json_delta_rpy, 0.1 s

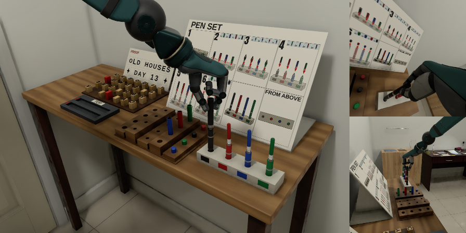R 658 -201 952, 5 -2 -100, 94 -34 6, 0, tips 16 36 124, 17 58 125, 6 45 62. Camera 322 -692 1257, 39 78 -48, 88 -48 -7

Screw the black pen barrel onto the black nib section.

{"arm": {"position": {"x": -0.4, "y": -0.3, "z": -1.1}}}
